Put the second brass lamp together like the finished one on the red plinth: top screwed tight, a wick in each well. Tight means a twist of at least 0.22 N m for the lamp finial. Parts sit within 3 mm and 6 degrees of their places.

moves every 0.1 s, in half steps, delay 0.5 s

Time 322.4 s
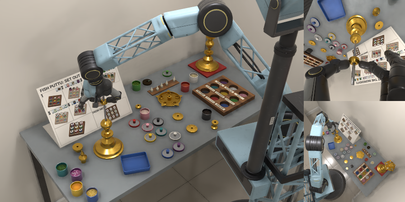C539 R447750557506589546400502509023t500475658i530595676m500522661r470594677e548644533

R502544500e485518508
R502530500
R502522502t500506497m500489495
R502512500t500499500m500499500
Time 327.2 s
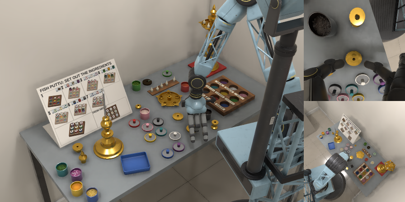C539 R550812588500600500515500401052t500462661i530624657m500537663r470622659e592636578

R498522500
R500516500
R500514500t500502497m500498497r500503497
R500510500t500505497m500495497
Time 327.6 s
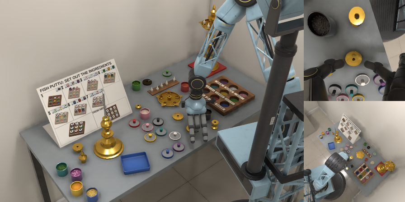C539 R549815588500600500515500401052t500462661i530624657m500537663r470622659e589637579

hold
Rt500499501m500496499
R500498500t500499501m500496498r500503497
Rt500501501i500497503m500494498r500501499
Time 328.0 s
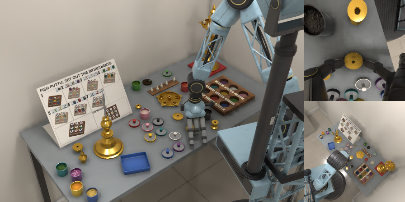C539 R549819588500600500515500401051t500462660i530624657m500536663r470622660e585640580

R500498500t500503499i500494505r500500499
Rt500505498i500493506m500494498r500499500
Rr500499500
Rt500506498i500494504m500493498r500501499
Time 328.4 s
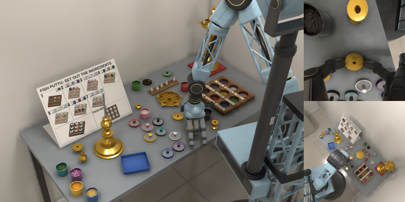C539 R549819588500600500515500401046t500463659i530624657m500532660r470621661e584640580

Rt500506497m500492497r500502498
R500498500t500507497i500495504m500491497r500503498
Ri500495503m500490497r500503498
hold
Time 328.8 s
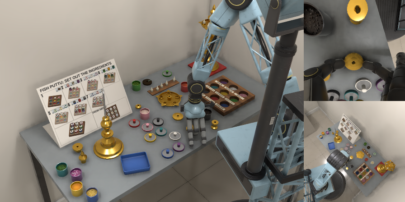C539 R549819588500600500515500401046t500463659i530618663m500532660r470614666e584640580

Rt500508497i500496502m500488496r500500499
Rt500509496i500497502m500487495r500499501
Ri500496502m500486495r500498501
Ri500496503m500485494r500495503
Rt500510496i500496502r500497502
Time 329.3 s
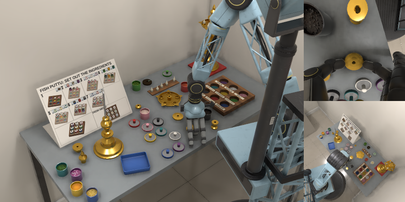C539 R549819588500600500515500401046t500463659i530610668m500532661r470616665e584640580

Rt500511495i500496502m500484493
hold
Rt500512495i500496502m500482493r500503498
Ri500496503m500481492
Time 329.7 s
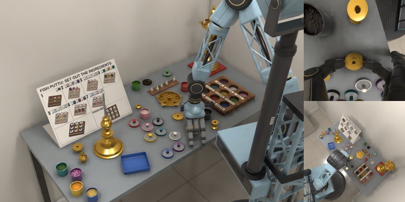C539 R549819588500600500515500401046t500463659i530606670m500532661r470613667e584640580

R500498500i500495503r500502499
R500488500t500513494i500494503m500480491r500501499
R500476500
R492454497500502500500i500495502r500499500
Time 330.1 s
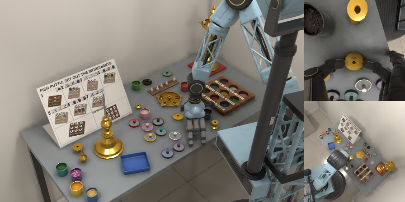C539 R549819588500600500515500401046t500463659i530603672m500532661r470608670e585640580

R483432490500504500500r500496502
R466414481500508500500i500498501r500494503
R451408473500510500500r500493504
R439408470498514500500i500499501r500493504
R437408470498514500500
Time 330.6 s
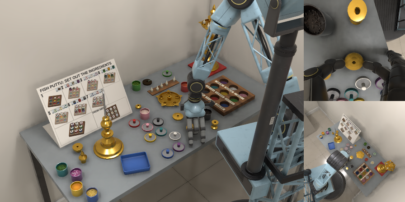C539 R549816588500600500515500401046t500463659i530598675m500532661r470609670e589637578

R437408470498516500500
R436410467498516500500
R433410469498518500500
R431412469498518500500
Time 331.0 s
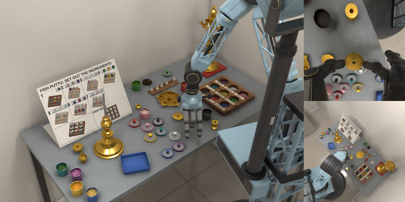C539 R540796583500600501508501400046t500464659i530595676m500532661r470601674e598628568

R431412469500520500500
R430416469500520500500
R428416468500522500500
R425418470498524500500
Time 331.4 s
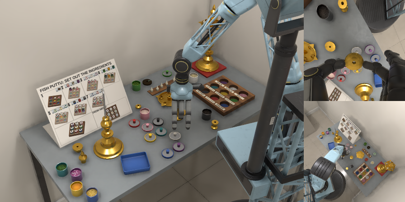C539 R529780577500600500497500400046t500464659i530595676m500532661r470598675e602623557

R423422470498526500500
R421424469500528500500
R417428469500530500500
R413432470500534500500
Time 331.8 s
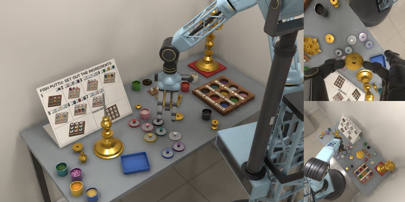C539 R513760570500600501481501402046t500464659i530595676m500532661r470598675e602620550

R409440472498536500500
R406444476500538500500
R402450479500538500500
R397454486500538500500
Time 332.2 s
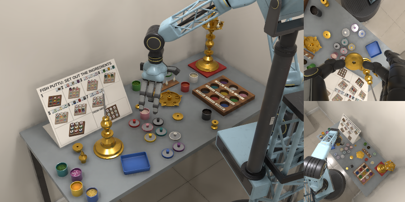C539 R498746565500600501464501407046t500464659i530595676m500532661r470598675e597621548

R394464494500538500500
R393472504500536500500
R398484511500532502500
R409494516502528502500
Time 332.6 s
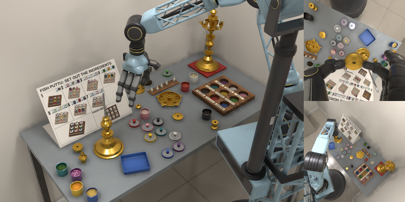C539 R480733560500600500441500419046t500464659i530595676m500532661r470598675e585626549

R431500517502522502500
R454502514502514502500
R479502509
hold
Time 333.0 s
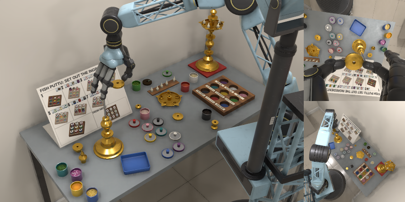C539 R455726559501600499420500440046t500464659i530595676m500532661r470598675e568635552

hold
hold
hold
hold
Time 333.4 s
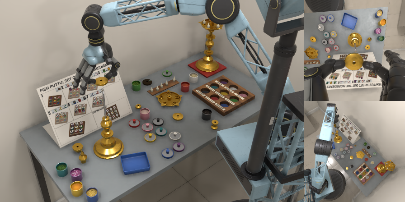C539 R445726562500600500414500450046t500464659i530595676m500532661r470598675e558642553

hold
R502498500
hold
hold
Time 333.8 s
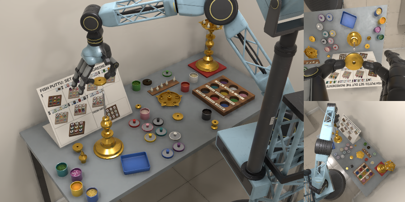C539 R445726562500600500414500449046t500464659i530595676m500532661r470598675e559642553

R510506485500500502500
R520514470499500504500
R522518469499500504500
R515518478499502504500
R507520491
R503518496
R502516500
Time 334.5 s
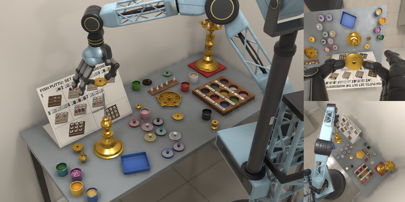C539 R447728559498600500414498449046t500464659i530595676m500532661r470598675e561640552

R500518500
R502522500506500503500
R502526498511500506500
R504528497517500510500
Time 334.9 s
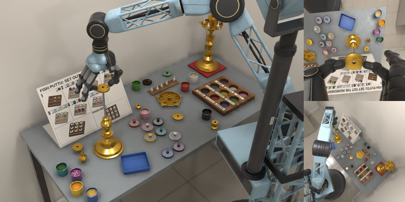C539 R448732557497600500414497450046t500464659i530595676m500532661r470598675e563638551

R504530499522500513500
R504532499526500516500
R504532497526500516500
R504530499526502516500
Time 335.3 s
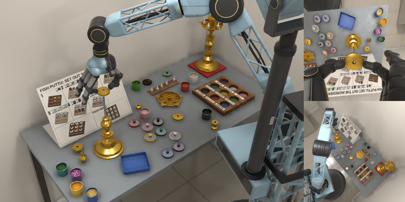C539 R448737556494600505414498450046t500464659i530595676m500532661r470598675e563638550

R506528499526502516500
R506528499528500516500
R506528499528500516500
R504532501526500516500
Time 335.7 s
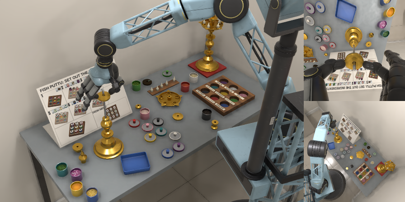C539 R448744556484596521414497449046t500464659i530595676m500532661r470598675e565634543

R504538501524502513500
R504554501517500510500
R504570501
R504568503
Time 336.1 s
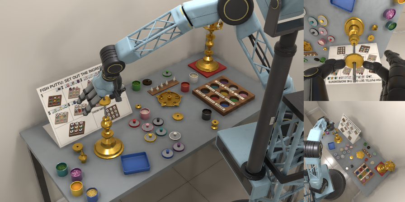C539 R448750556474589539414497450046t500464659i530595676m500533661r470598675e566632534

R504550503502500500500
R504534503
R504526503t500509496m500484494r500499500
R502518502t500503499m500494498
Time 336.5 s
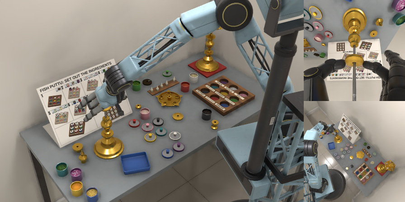C539 R448760556470583546414497449046t500464658i530595676m500533661r470598675e562633528

R502508502t500500501m500499500r500501500
Rm500501500r500501500
Rt500499501
Rt500498502m500501500
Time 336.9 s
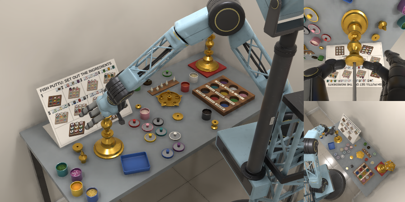C539 R448769556470583547414497449046t500465658i530595676m500533661r470597675e557636527

Rt500496506m500503502
Rt500497505m500505503
Rt500499502m500505504
R503500496m500502502
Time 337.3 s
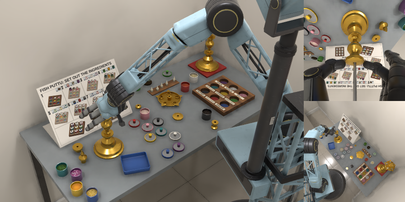C539 R448769556470583547414497449047t500464659i530595676m500534661r470599675e557637527

R513496479t500500499i500512494m500501502r500511494
R525494461t500499499i500517491r500515491
R535490448498500500500t500498500i500520487m500499501
R543492449494500497500t500500497i500520485m500497497r500517486
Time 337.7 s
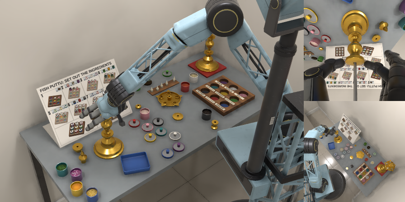C539 R448769556470583547414497449055t500461664i530595676m500539664r470599675e557637527

R562494460489498491500t500504494m500494494
R582498476482496485500
R598506503478498485500m500495497
R606512524479500487500
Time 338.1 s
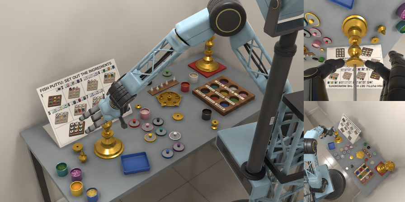C539 R454768548469583546414497449056t500460664i530613666m500539666r470612667e560634524

R606516536481500487500t500501500
R606516540481500487500t500502501
R605518546481502487500t500499502m500497499r500500501
R605520546483502488500t500504500i500496504m500491497r500497503
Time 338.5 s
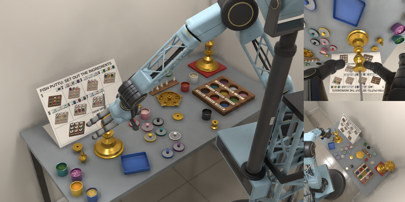C539 R468768544475589537415498448046t500464658i530624657m500533660r470624657e570628527

R605520548483502490500t500501500i500501500m500499500r500500501
R603520548483502490500m500502501
R602520550483504490500
R602522550485504490500
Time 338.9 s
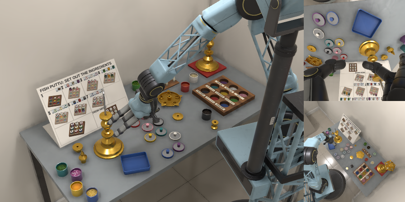C539 R490772551482595526415498448043t500465658i530624657m500531660r470625657e582623533

R601522548485502490500
R601524548485502490500m500501500
R599526547485502490500i500502498
R600528550485502490500
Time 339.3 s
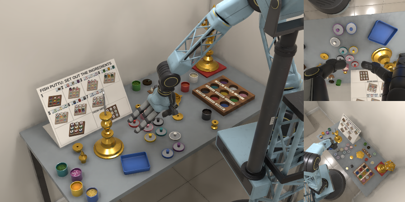C539 R513777562489598515414498449041t500467658i530623658m500530660r470624657e592620539

R599530547485502490500
R599534547487502490500
R597538547487502490500
R595542545489502492500
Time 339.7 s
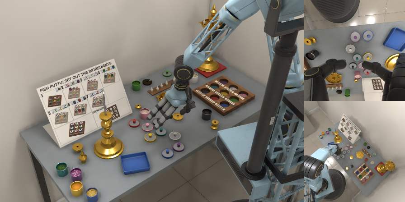C539 R534782571495600505413498450041t500467658i530623658m500531660r470624657e601619545

R593546545489500492500
R589550544491500493500
R582552539491500493500
R570552533493500493500
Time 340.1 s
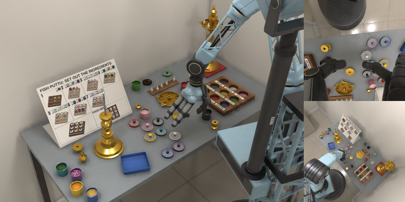C539 R552788579501600496413499451042t500467658i530623659m500531660r470624657e606621555

R551544525
R534532517499500496500
R515516508
hold
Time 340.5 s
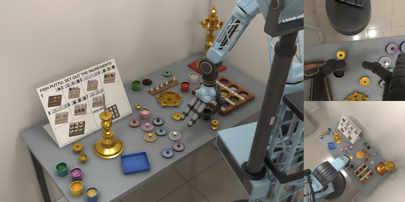C539 R572800588505599488413499451042t500467658i530623659m500531660r470624657e609626569

hold
hold
hold
hold
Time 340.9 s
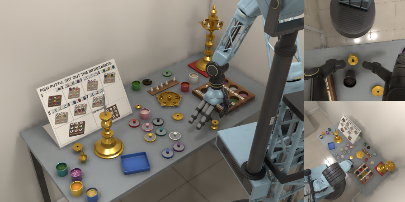C539 R579806591507599486413499451042t500467658i530623659m500531660r470624657e609630577

R500522502
R499544504
R499556504
R500548502t500502500i500502498m500498500
R502536500t500506500m500495500
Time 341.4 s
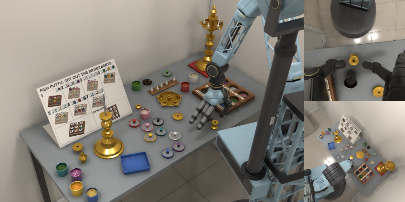C539 R578806591507599486413500451042t500467658i530623659m500531660r470624657e609630577

R500526500t500509500m500491500
Rt500511500m500489500
R500504498t500510500m500489500
Rt500508500m500495500
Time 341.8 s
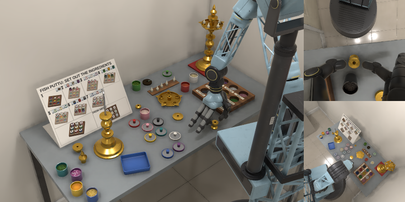C539 R578815592507599486413500451041t500467658i530623659m500531660r470624657e603637585

R500500500t500495500
Rt500496499i500502498m500497498r500499501
Rt500499497i500498501m500492496r500494505
Rt500507496i500494505m500487494r500493506
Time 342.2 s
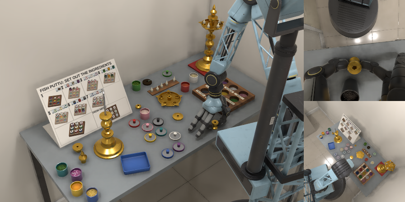C539 R578819592507599486413500451020t500477658i530622660m500520660r470624657e601639588

Ri500492506r500492506
Rt500507498i500494504m500490496r500492506
Rt500507498i500496503r500492506
R500496500i500499501r500492505
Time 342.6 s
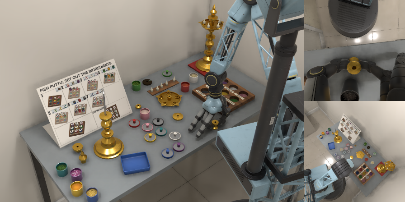C539 R578819592507599486413500451018t500475658i530620661m500516659r470623658e601639588

R498480500m500490495r500492505
R496460499r500492505
R480432495r500492505
R461414491r500492505
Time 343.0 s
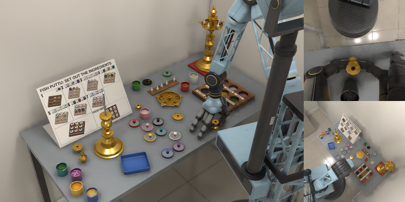C539 R578819592507599486413500451014t500477657i530608670m500514659r470614665e601639587

R443406488e521450420
R433406487
R425408486498502500500
R421410486
